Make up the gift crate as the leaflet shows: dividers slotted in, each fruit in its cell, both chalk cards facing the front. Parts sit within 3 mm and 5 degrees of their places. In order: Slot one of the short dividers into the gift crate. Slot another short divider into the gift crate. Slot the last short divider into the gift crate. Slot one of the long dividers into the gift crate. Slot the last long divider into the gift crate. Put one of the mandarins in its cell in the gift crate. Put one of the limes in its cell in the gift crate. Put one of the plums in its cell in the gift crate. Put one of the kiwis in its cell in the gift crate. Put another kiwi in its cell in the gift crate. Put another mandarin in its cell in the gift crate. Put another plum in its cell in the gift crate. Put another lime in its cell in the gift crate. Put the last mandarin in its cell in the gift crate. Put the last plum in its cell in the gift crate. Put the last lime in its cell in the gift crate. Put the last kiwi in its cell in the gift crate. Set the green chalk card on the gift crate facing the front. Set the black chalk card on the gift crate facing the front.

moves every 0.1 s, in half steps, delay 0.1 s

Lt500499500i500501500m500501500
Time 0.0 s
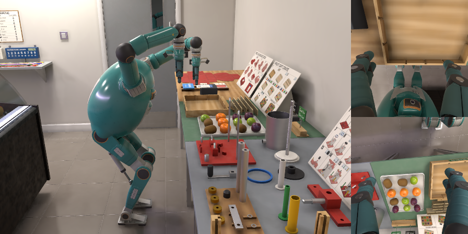C520 R500594665500600500502500600126t500425646i512574647m488574647e437556631 L527617751501600500499500400126t500575645i512426647m488426647e514571824

R492492497 L500500500500476500500t500491500i500509500m500509500
R478482496 L500500500500440500500t500488500i500512500m500512500
R464470491 L500500500500420500500t500489500i500511500m500511500
R453462488 L500500500500414500500t500491500i500511500m500511500
R454464490 L500498500500412500500t500493500i500511500m500511500e489478501
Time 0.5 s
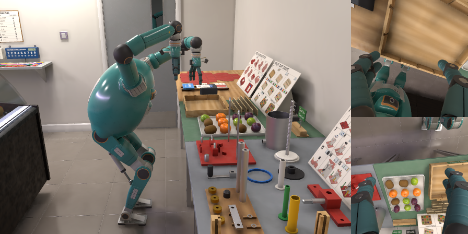C520 R495589664501600500502500600126t500425646i512574647m488574647e434557630 L527617751501600500543499410108t500563646i512438647m488438647e513569824

R465472493 L500500500500412500500t500494500i500511500m500511500
R479482495 L500500500500414500500t500494500i500511500m500511500
L500502500500412500500t500494500i500511500m500511500
L500500500500414500500t500493500i500511500m500511500e486476498
L500500500500414500500t500492500i500511500m500511500
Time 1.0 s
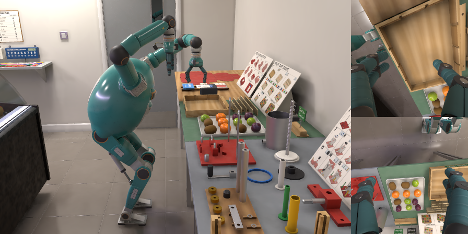C520 R488583662500600500502500600126t500425646i512574647m488574647e430558629 L527617751501600500596499472082t500554646i512454647m488454647e511564824

L501498502500436500500t500491500i500512500m500512500
L500500500500472500500t500491500i500512500m500512500
L500500500500494500500t500491500i500512500m500512500
R500500500 Lt500491500i500513500m500513500
Lt500489500i500513500m500513500
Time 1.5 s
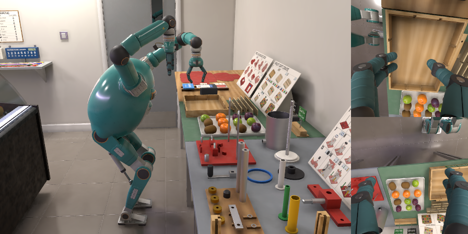C520 R488583662500600500502500600126t500425646i512574647m488574647e430558629 L527616751501600499600499508050t500540646i512473647m488473647e509561824

Lt500488500i500513500m500513500
Lt500487500i500508500m500508500
Lt500487499i500506499m500506499 B501498500
Lt500486499i500504499m500504499 B501495500
Lt500497499 B502492499
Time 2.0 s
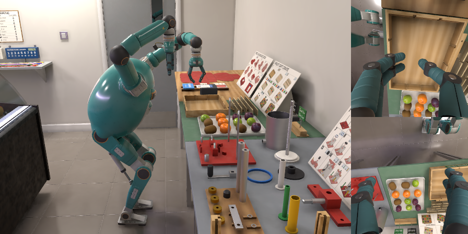C520 R488583662500600500502500600126t500425646i512574647m488574647e430558628 L528616751501600499600499508019t500522646i512485647m488485647e509561823

Lt500491496i500510497m500510497 B503489499
Lt500496500i500501500m500501500 B505485499
Lt500497501 B505483499
Lt500500502 B506480499
L500500500t500498500i500502500m500502500 B507478499
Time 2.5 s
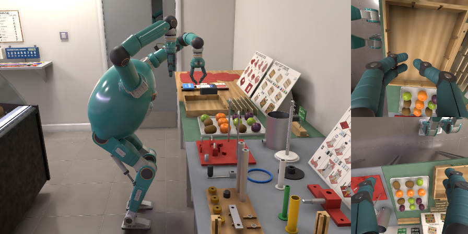C520 R490583653500600500502500600126t500425646i512574647m488574647e432558620 L530616742501600499600499508011t500516645i512488646m488488646e512561814

Lt500486494i500511496m500511496 B507475499
Lt500498500i500501500m500501500 B508473498
Li500497501m500497501 B509470498
B509468498
B509467498
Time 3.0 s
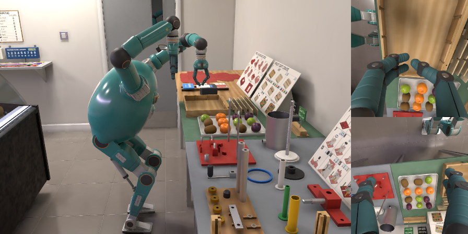C520 R494583639500600500503500600126t500425646i512574647m488574647e434558607 L534616727501600499600499507004t500512645i512490646m488490646e515561802

B510466498
B510465498
B511463498
B511462497
B511461497
